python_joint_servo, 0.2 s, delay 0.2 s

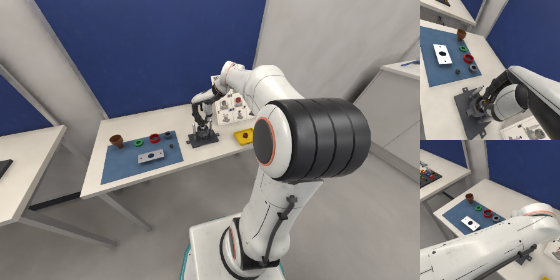R joints 10 3 103 18 64 -84, 600 28 129, 0 0 -100, 75 67 0, 7, tips 22 50 176, 34 78 178, 9 78 178, -15 61 79, -31 59 72. Torso joints 364. Camera 19 136 592, 68 -17 -72, -25 -97 0
arm.servo_j([0.166, 0.047, 1.801, 0.308, 1.117, -1.472])
arm.gripper.move(0.007)
arm.move_thumb(0.022, 0.050, 0.176)
arm.move_index(0.034, 0.078, 0.178)
arm.move_middle(0.009, 0.078, 0.178)
arm.move_ring(-0.015, 0.061, 0.079)
arm.move_little(-0.031, 0.059, 0.072)
torso.move(0.364)

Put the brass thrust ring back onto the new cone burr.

arm.servo_j([0.167, 0.050, 1.814, 0.321, 1.101, -1.479])
arm.gripper.move(0.000)
arm.move_thumb(0.023, 0.062, 0.172)
arm.move_index(0.033, 0.073, 0.176)
arm.move_middle(0.008, 0.072, 0.176)
arm.move_little(-0.030, 0.059, 0.072)
